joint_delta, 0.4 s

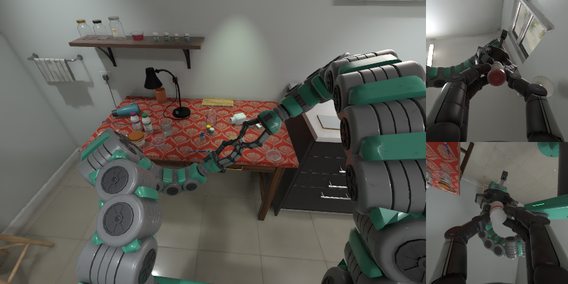R joints 22 10 -12 19 62 34 122, 558 -48 280, -27 74 -62, -82 -51 -26, 18, tips 0 -18 145, 12 18 146, -12 16 146. L joints -6 21 29 31 -117 -33 -95, 550 -23 258, 27 -74 62, 94 33 -1, 18, tips 0 18 147, 12 -17 147, -12 -16 147. Camera 33 9 738, 74 8 -67, 11 -99 0

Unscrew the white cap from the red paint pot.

R500500500500500500500485t500528486i500474487m500483493 L499500500500500500500485t500481495i500516495m500515495
